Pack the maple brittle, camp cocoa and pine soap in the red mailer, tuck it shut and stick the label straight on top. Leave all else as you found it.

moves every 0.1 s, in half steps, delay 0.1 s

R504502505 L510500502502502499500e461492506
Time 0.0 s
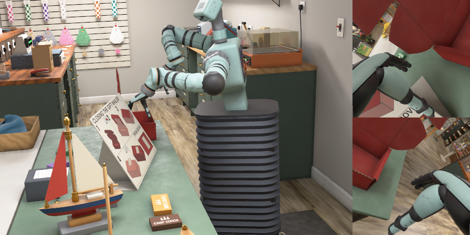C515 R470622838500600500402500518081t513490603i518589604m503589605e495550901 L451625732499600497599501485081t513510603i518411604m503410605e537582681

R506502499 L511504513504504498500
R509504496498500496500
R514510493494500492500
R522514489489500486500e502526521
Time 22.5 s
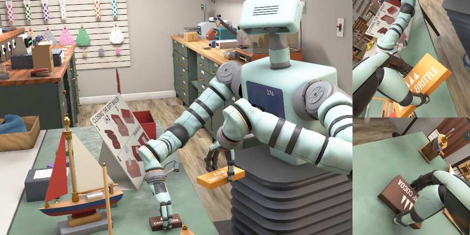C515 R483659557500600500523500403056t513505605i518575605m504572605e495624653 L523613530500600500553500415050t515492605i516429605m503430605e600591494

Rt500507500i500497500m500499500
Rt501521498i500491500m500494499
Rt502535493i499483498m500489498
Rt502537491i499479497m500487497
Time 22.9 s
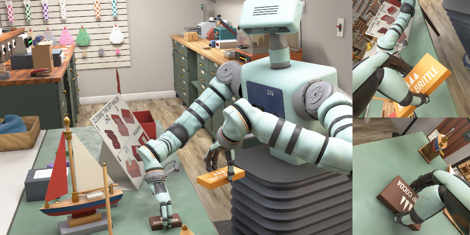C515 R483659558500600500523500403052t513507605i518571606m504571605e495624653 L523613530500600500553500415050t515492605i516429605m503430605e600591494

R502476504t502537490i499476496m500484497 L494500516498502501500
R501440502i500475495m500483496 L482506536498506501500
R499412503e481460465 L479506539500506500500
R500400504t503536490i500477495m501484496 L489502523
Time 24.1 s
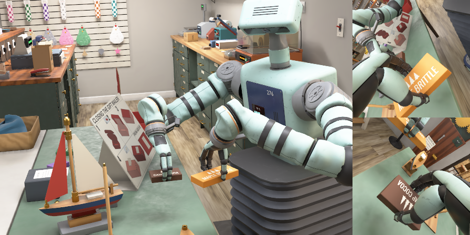C515 R485624566500600500521500402051t513508605i518571606m503571605e484609659 L520614536500600500551500414050t515492605i516429605m503430605e594593495

R516486561502504499500t502531493i499481497e497500521
R515488559499504498500m501487497
R515488557499504498500
R511492555
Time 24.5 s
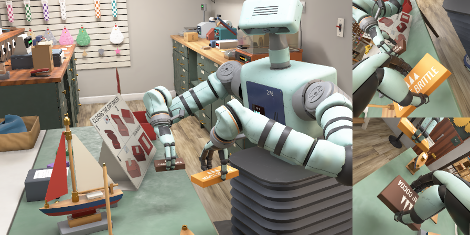C515 R489620580500600499518499402050t513508605i517571605m503571605e482610673 L520614536500600500551500414050t514492605i516429605m503430605e595593495

R511492555502502499500
R512490556502504499500t501530494i500482498
R513488558
R511486559499504498500t501529494i500483498m500488498
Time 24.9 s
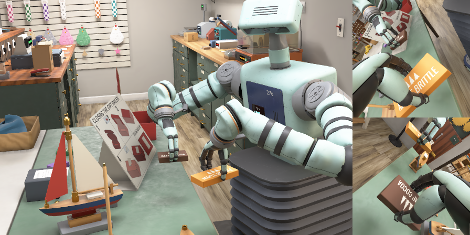C515 R491619590499600500516500401050t513508605i517570605m504570605e482608682 L520614536500600500551500414050t514492605i516429605m503430605e595593495

R509488560499504498500e504496527
R506490564502506499500t502528495i499484498e504496527
R505492551e502494517
R503496525e496496493
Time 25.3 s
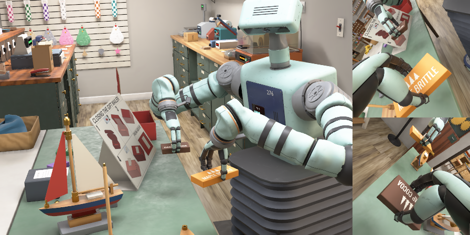C515 R493616604499600500512500401050t513508605i518571605m504571605e484606696 L520614536500600500551500414050t514492605i516429605m503430605e595593495

Re493500477
hold
hold
hold
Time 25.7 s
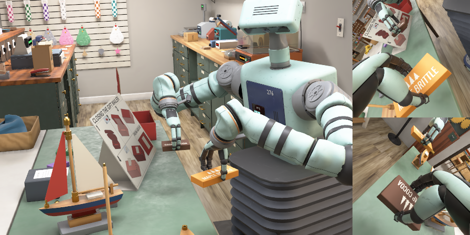C515 R493615605500600501512501401050t513508605i517571605m503570605e484606696 L520614536500600500551500414050t514492605i516429605m503430605e595593495

hold
R499498507
Rt501529494i500483498 L500498504
hold
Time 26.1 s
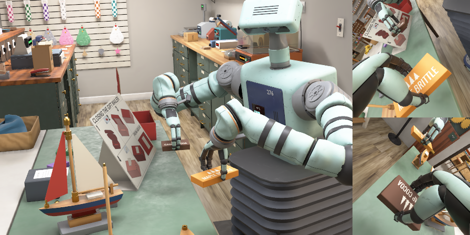C515 R493615606500600501512501401050t513508605i517571605m503570605e484605697 L520614536500600500551500414050t514492605i516429605m503430605e595593495

hold
R500500504
hold
B499497499
B498491498
B497484496
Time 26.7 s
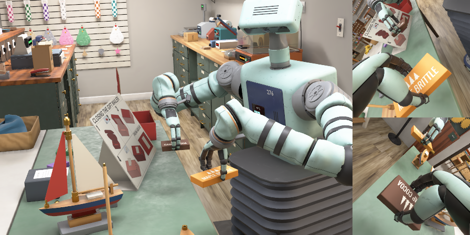C515 R493615606500600501512501401050t513508605i518571605m503571606e484605697 L519614536500600500551500414050t514492605i516429605m503430605e594593496

R499500512497500499500 B496478494
L499496512 B495471493
B494465491
B493460489
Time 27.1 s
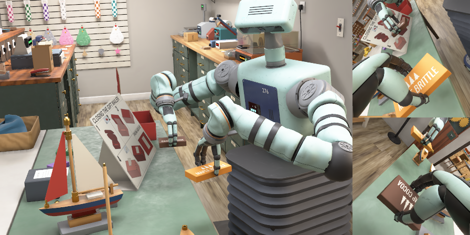C515 R489615619500600500510500401050t513508605i518571605m503571606e482606714 L514614549500600500549500413050t514492605i516429605m503430605e587593509

R500498504 B491455488
B490450487
B490445486
B489441485
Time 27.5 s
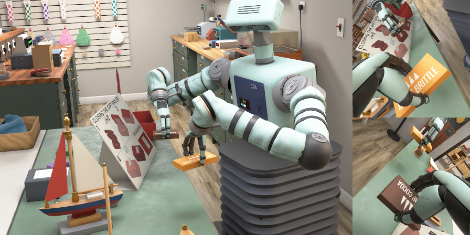C515 R483615643500600500507500400050t513508605i518571605m503571606e480606739 L506614572500600500546500411050t514492605i516429605m503430605e576593530

B488438484
B487435483
B487433483
B487429484
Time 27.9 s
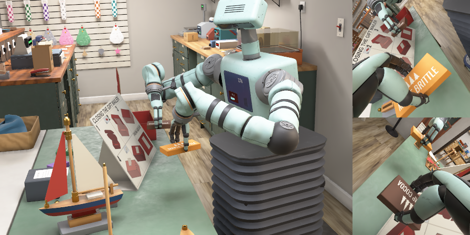C515 R476615672500600500502500400050t513508605i518571605m503571606e478605763 L495614600500600500541500409050t514492605i516429605m503430605e567593551

B486429482
B485430481
B485431481
L500500500 B486431482
